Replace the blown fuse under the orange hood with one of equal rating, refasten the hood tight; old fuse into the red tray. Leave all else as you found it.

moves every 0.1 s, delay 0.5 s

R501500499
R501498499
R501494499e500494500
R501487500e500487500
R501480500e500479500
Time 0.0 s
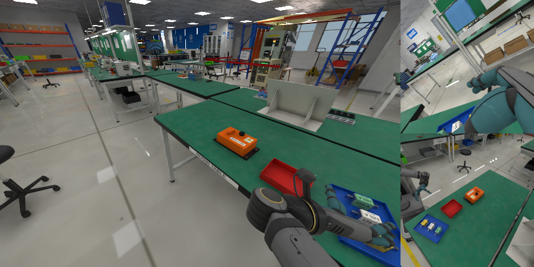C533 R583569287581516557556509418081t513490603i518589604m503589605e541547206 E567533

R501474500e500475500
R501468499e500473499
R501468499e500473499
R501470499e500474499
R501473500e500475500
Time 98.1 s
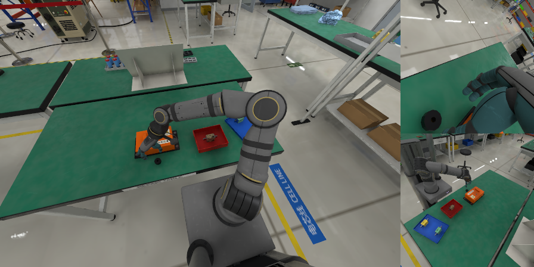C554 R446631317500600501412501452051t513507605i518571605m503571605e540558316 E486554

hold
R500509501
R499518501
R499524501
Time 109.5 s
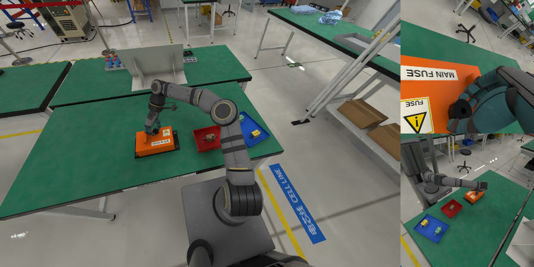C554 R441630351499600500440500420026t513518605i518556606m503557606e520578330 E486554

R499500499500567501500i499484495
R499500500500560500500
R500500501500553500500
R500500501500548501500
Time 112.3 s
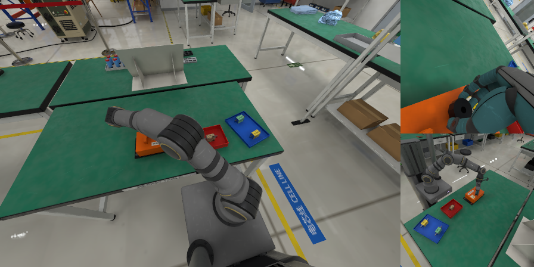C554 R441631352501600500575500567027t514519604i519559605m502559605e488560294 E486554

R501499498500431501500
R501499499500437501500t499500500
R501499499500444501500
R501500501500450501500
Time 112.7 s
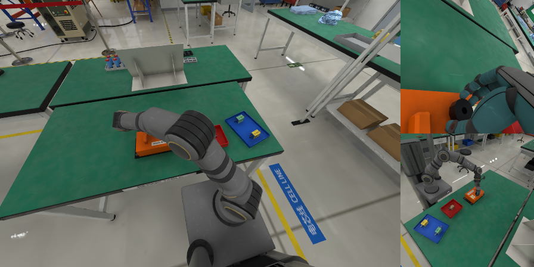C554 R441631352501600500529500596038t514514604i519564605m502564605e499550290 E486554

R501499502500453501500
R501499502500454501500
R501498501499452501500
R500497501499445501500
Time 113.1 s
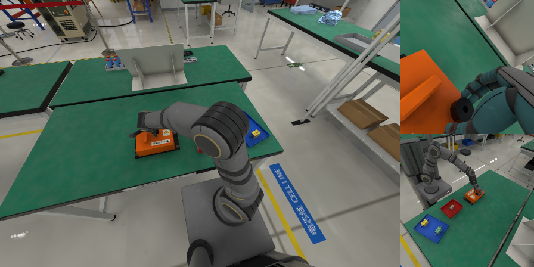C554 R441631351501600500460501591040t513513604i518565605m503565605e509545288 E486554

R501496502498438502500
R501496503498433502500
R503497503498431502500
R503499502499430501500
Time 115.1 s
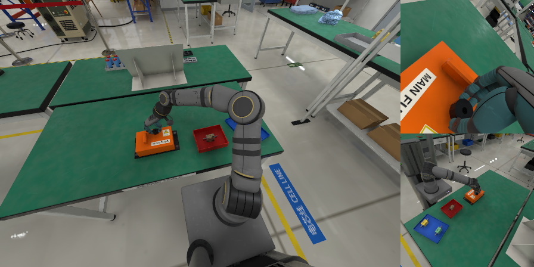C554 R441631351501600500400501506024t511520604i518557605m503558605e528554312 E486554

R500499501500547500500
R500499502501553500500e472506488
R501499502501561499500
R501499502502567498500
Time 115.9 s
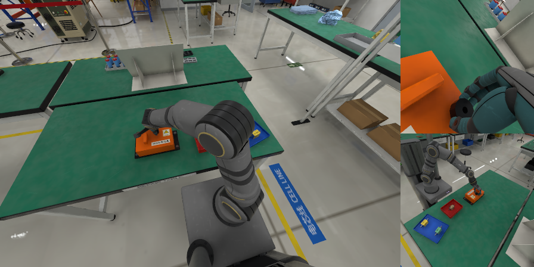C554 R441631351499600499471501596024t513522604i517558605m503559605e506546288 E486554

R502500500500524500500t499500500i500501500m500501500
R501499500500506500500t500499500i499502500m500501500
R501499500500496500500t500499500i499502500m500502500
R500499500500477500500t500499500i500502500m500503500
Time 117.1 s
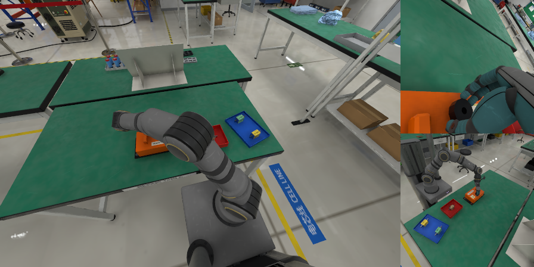C554 R441631352501600500531500595038t513514604i517565606m503564605e498550289 E486554

R501500501500453501500
R501499502500453501500
R500498501500452502500e541519552
R500497501499446502500
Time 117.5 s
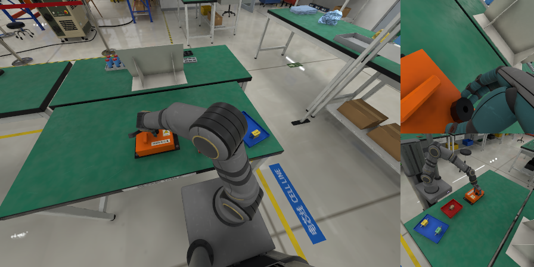C554 R441631351502600499462501592039t513513604i518565606m503565605e508545288 E486554

R501495502499439502500
R502495503499434502500
R502496503499431502500
R502499502499430501500
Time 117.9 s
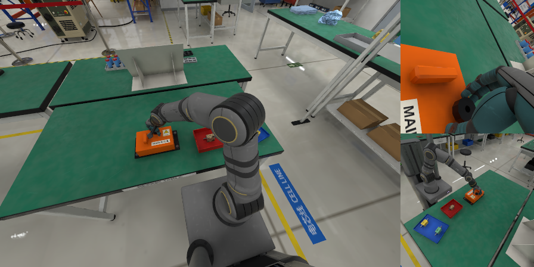C554 R441632351502600501414502550039t513513604i518565606m503565605e521547301 E486554

R502500502499433500500
R503501501498451500500
hold
R502500500499491500500
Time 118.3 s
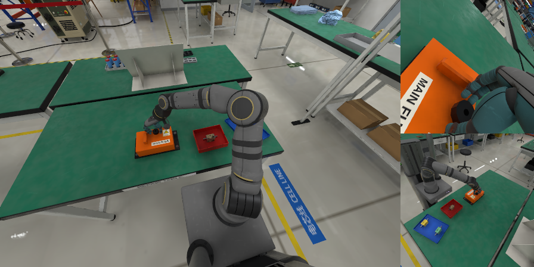C554 R441631351501600501400501491039t513513604i518565606m503565605e530559317 E486554

hold
hold
R500500500500501500500t500503500i500497500m500498500
R500500500500502500500t500508500i500492500m500492500
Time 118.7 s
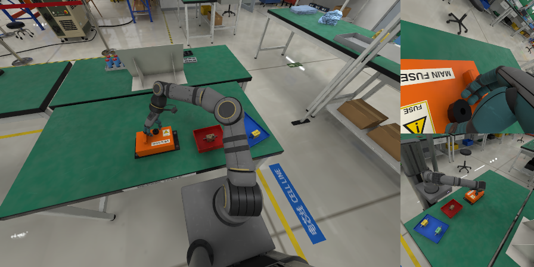C554 R442631351499600500438500421039t513513604i518565606m503565605e520578330 E486554

R501499500500503500500t500512500i500488500m500488500
R501499500500507500500t500511500i500489500m500489500
R500499500500525500500t500505499i500498499m500502499
R500499500500546500500t502515496i500494497m501500498
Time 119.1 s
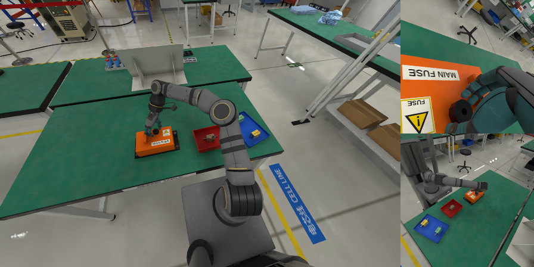C554 R442631351499600500442500419039t513513604i518565606m503565605e519578330 E486554

R500499500500562500500t503525491i499488495m501497497
R499499499500568500500t503525491i499486495m501494498
R499500499500569500500t503527490i499482494m500490497
R499500499500568501500t504526491
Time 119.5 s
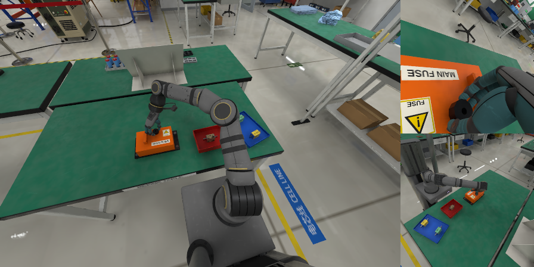C554 R442631351499600500437500422026t512518605i518557606m503557606e522576329 E486554

R499500500501561501500
R500499500501553501500
R500499500501546500500e464481451
R500499500500544500500
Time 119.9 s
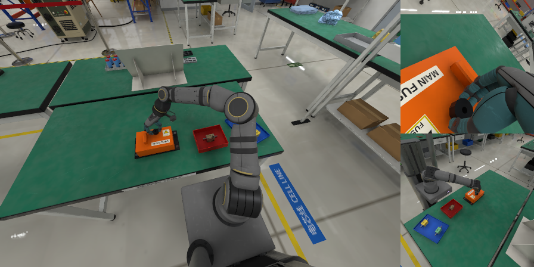C554 R441631351501600500401501483025t512521604i518557605m504558604e530559317 E486554

R500499500500545500500
R500499501500546500500
R500499501501553500500
R500499502501560499500
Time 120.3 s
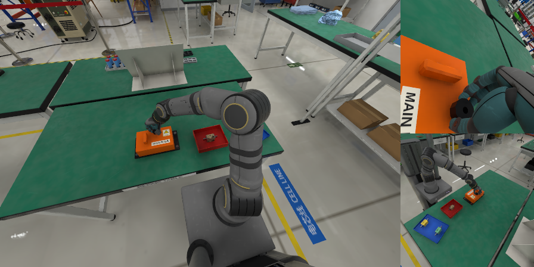C554 R441631351501600500415500552024t512521604i518557605m503558604e518546297 E486554

R500499502502567499500
R501499501502569498500
R501499501501570498500
R501499501500568499500t503522493i498485496m501493498
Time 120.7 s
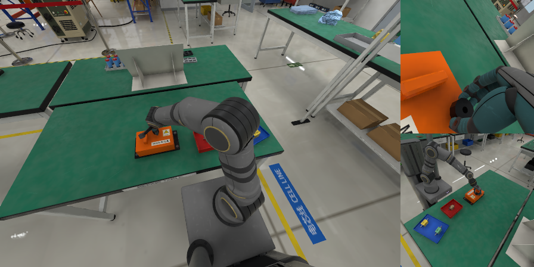C554 R441631351500600499453501588024t512521604i519557605m503558605e509545288 E486554

R501499500500550499500t501510498i499494499m500497500
Rt499500500i500501500m500501500
R501500499500507499500t500499500i501501500m500501500
R501500499500498500500t500499500i500501500m500502500
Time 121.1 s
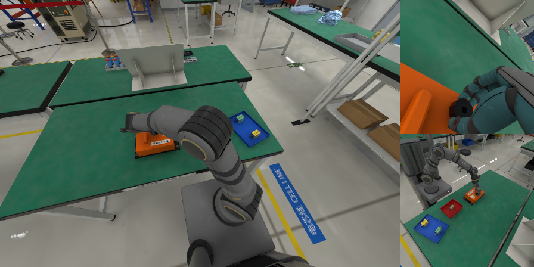C554 R441631352500600500530501595024t513521604i519557605m503557605e495552290 E486554

R501500500500479500500t500498500i500502500m500502500
R500499500500457500500t500495500i500504500m500504500
R500499500500439500500t499494500i500507500m500506500
R500499499500433500500i499504500m500504500
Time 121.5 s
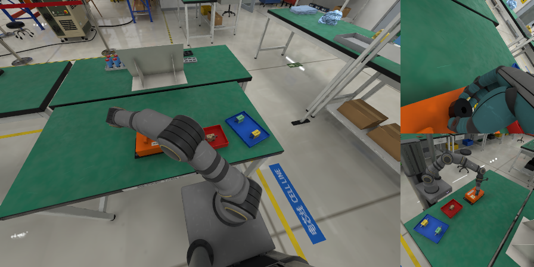C554 R441631352500600500575500566027t513519605i518559605m503558605e487560293 E486554

R500499498500431500500t500498500
R501499498500431500500m501501500
R501499498500436501500
R502499499500444501500
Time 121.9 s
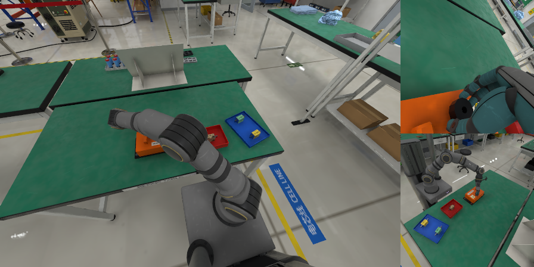C554 R441631352501600500551500586033t513516605i519562606m503561605e494553290 E486554

R501499501500451501500
R501500502500454501500
R501500502500455501500
R501498501500455501500
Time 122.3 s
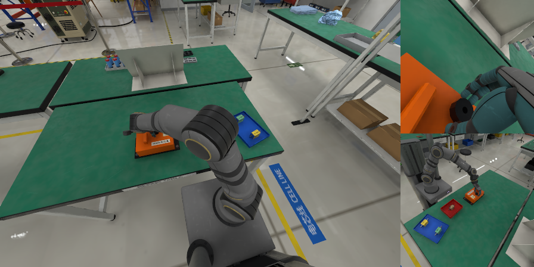C554 R441631351501600500472501596039t513513605i518565606m503565605e508545288 E486554

R500497501499449501500
R500496501498441502500
R501496502498434502500
R502496503498431502500
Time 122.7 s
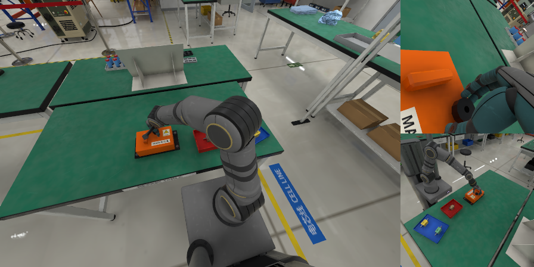C554 R441632351502600501422501563040t513513605i518565606m504565605e517546297 E486554

R503498503499430501500
R503500502499431500500t500502500i500498500m500499500
R503501501499448500500t500507500i500493500m500494500
Rt500512500i500487500m500488500
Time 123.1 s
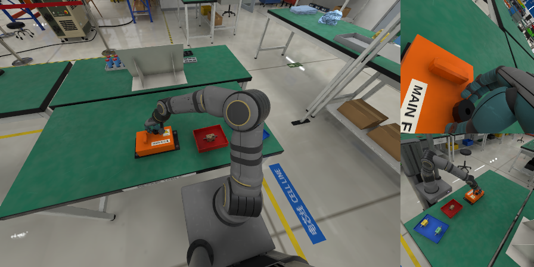C554 R441632350502600501400502505039t513513605i518565606m504565605e529557316 E486554

Rt500512500m500488500
R501500500499501500500t500501500i500494500m500495500
R500500500499518500500t500508498i500495498m500499499
R500500500499541500500t501519494i499489496m500496497
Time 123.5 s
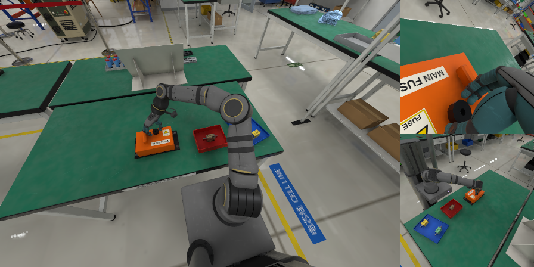C554 R441631351499600502422501437039t513513605i518565606m504565605e525572327 E486554

R500500500500559500500t503529489i499484493m500493496e538459478
R500499500500567500500i499483494m500492497
R499499500500569500500t503528490i499482494m500490497
R499500500500569500500
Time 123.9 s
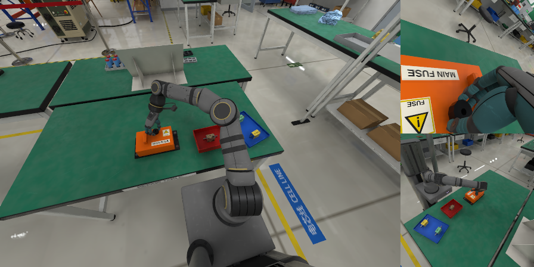C554 R442631351499600501440500420026t513518606i518556606m504557606e519577329 E486554

R500500500500563501500
R500500501501555501500i499482493
R501500501501548501500
R501500501500545500500e465486456
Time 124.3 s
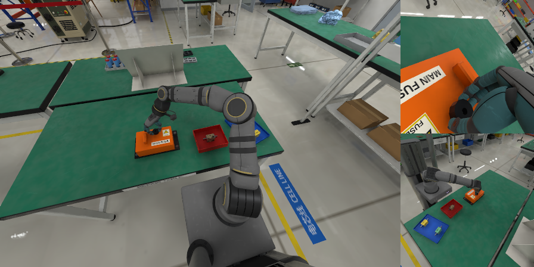C554 R441631351501600501403501477024t513520604i518555605m503558605e530560319 E486554

R501499500500544500500
R501499501500544500500
R501500501501549499500
R501500502501557499500t506526491i498481493m501489496
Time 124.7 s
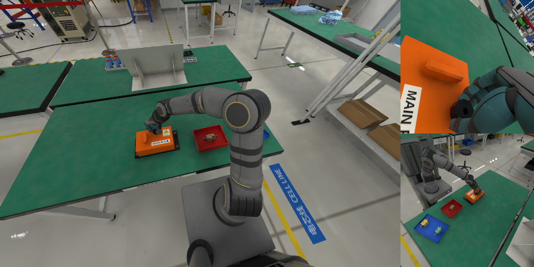C554 R441631351501600500412500548023t511520604i518555605m503558605e519546299 E486554

R501499502501564499500
R501499501501568499500
R501499501501570499500
R501500500501570498500
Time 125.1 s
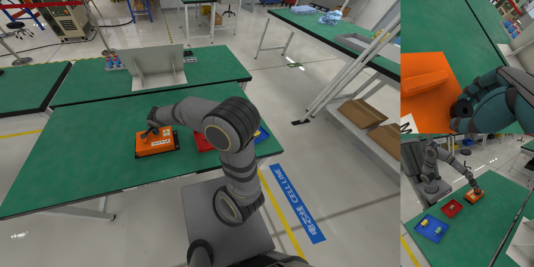C554 R441631351500600499449501586023t511521604i519556605m503558605e509545288 E486554

R501500500500559499500
R501500499500537499500
hold
hold
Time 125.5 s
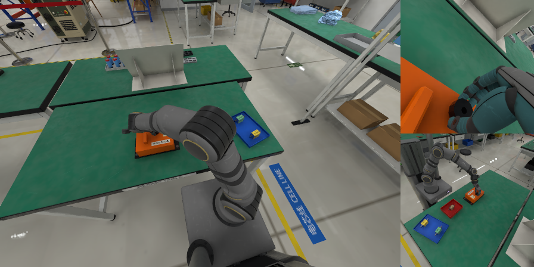C554 R441631352499600499521501598023t514521604i518556605m503557605e496551289 E486554

Rt501527490
hold
Rt500516496i499489497m501495498
R501499499500498500500t500501500i500499500m500499500
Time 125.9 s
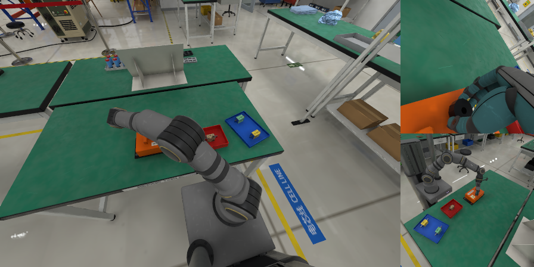C554 R441631352500600500575500566023t514521604i518556605m503557605e486560293 E486554

R501499499500497500500t500499500i500501500m500501500
R500500499500496500500t500499500i500501500m500501500
R500500500500486500500t500498500i500502500m500502500
R500500500500466500500t500498500i500502500m500503500
R500499500500446500500t499493499i500507499m500508499
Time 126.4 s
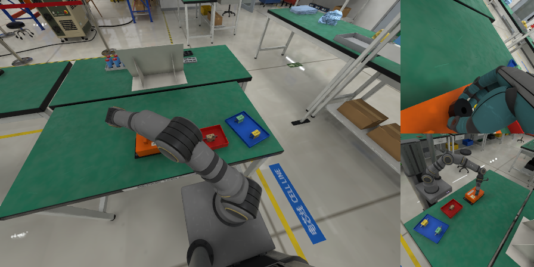C554 R441631352500600500576500565025t514520605i518557606m503558605e486560293 E486554

R500499499500435500500t499495500m500506500
R500499498500431500500t498497500i500504500m501504500
R501499498500430500500m501500500
R501499498500434500500
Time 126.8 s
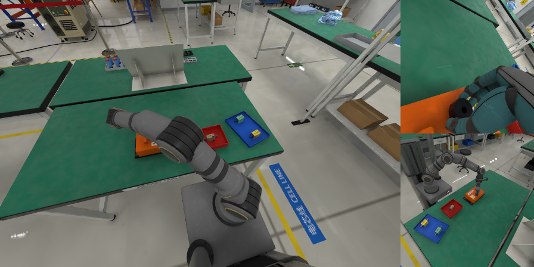C554 R441631352500600500564500576030t515518605i518560606m503560606e489557291 E486554

R502499499500442500500
R501499500500450501500
R502500502500454501500
R501499502500455501500
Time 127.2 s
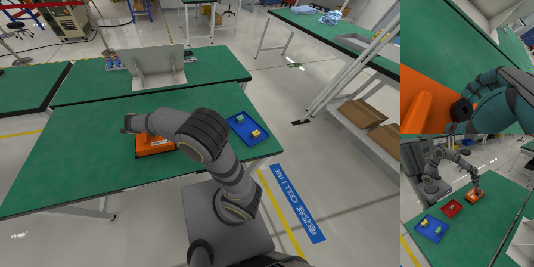C554 R441632352501600500490500600040t513513605i518565606m503566605e503547287 E486554

R501499502500455501500
R500498501499453501500
R501497502499445501500
R501496502498437502500
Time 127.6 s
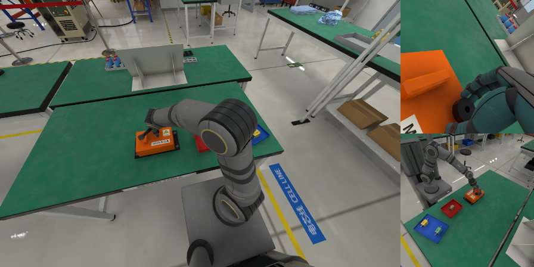C554 R441632351501600500432501573039t513513605i518565606m504565605e513545291 E486554

R502496503498432502500
R503497503498431502500
R503499502499431501500
R503500501499438500500t500504500i500495500m500497501
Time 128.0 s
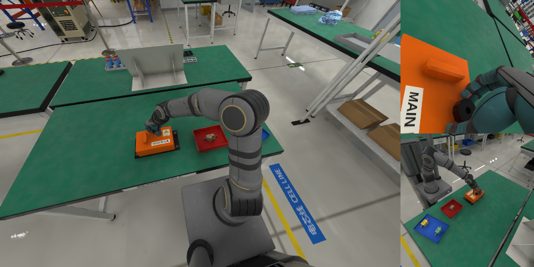C554 R441632351502600501403502524039t513513605i518565606m504565605e525551308 E486554

R502501501499459500500t500510500i500490500m500491501
Rt500512500i500487500m500488500
R502500501499497499500t500503500i500493500m500494500
R501500500499509499500t500502499i500497499m500498499
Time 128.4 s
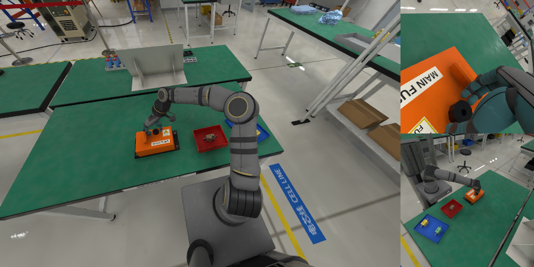C554 R441631351499600501416500446039t513513605i518565606m504565605e527569326 E486554

R500500500500530500500t501513497i499491497m500496498
R500500500500550500500t502524493i499485495m500493497
R500499500500564500500t503530489i499482493m500491496
R500499500499568501500t503528490
